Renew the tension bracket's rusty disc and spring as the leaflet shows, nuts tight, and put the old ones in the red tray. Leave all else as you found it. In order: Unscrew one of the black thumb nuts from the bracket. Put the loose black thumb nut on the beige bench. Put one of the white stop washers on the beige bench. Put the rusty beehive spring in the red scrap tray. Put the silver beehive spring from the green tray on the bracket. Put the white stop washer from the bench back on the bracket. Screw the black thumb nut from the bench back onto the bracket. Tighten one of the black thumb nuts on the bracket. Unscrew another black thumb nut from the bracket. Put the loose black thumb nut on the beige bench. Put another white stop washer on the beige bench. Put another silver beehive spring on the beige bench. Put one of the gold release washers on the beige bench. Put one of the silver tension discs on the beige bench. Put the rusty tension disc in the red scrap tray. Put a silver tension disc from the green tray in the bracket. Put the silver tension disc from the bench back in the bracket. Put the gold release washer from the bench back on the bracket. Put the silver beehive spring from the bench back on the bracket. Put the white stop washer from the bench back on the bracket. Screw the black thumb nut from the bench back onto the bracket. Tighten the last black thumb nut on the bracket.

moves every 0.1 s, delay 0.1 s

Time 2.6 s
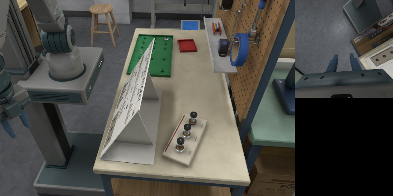C541 R415629363501600501571499570035e414524438

R556494485500546500500
R557493485500546499500
R556493485500546499500
R556493485500546500500
R556493485500546500500
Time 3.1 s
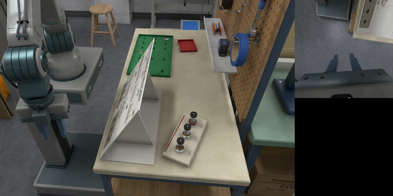C541 R441626356502600501600498504035e424526433

R556492485500546500500
R556492486499546500500
R557494488499545500500e530516490
R558496491500545499500
R557498493500546499500
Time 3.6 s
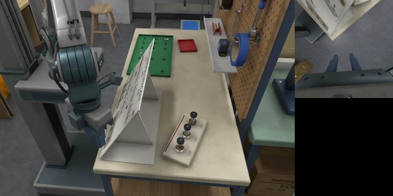C541 R473622348501600499566499425035e443536426

R557499496499546500500
R558502501499546500500
R557504507500546500500
R554509513500546499500
R552513519499545500500
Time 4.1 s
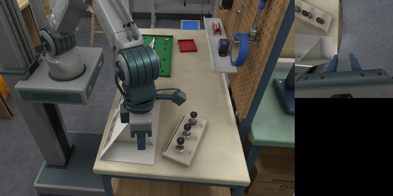C541 R502624349500600499490499401035e462547426

R548517525499545500500
R545522529500545500500
R538528533500540499500
R532532535500532500500
R521535537500519500500e520506526
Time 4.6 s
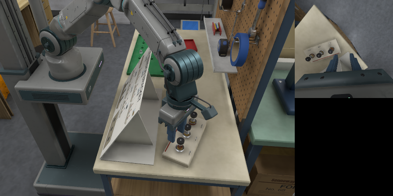C541 R522635363499600499430498429035e474553433

R512538536500508500500e518505527
R506536531e513504523
R504531524e512506518
R502522514e510507512
R502515507500500500500e508507508
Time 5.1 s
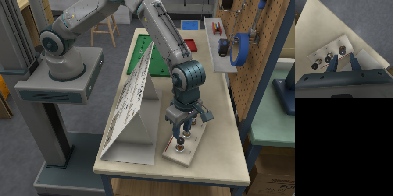C541 R527652378499600499422498438035e483557445

R501507502
hold
hold
hold
R500504500
R500510499500499500500
